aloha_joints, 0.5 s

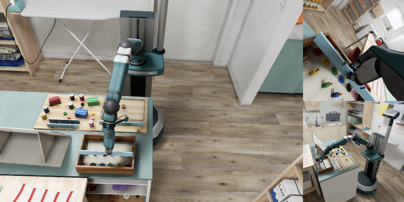R joints 10 51 62 23 -16, 816 -124 98, 12 -18 -98, 99 5 11, 0, tips 16 39 123, 22 51 125, 4 51 125. Torso joints 588. Base. Camera 1416 28 1133, -68 5 -73, 2 100 6
[0.169, 0.891, 1.079, 0.395, -0.271, 0.00, 0.016, 0.039, 0.123, 0.022, 0.051, 0.125, 0.004, 0.051, 0.125, 0.588, 0.000, 0.000, 0.000]

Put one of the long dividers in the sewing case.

[0.169, 0.901, 1.086, 0.379, -0.271, 0.00, 0.021, 0.070, 0.107, 0.019, 0.032, 0.115, 0.005, 0.036, 0.116, 0.588, 0.000, 0.000, 0.000]
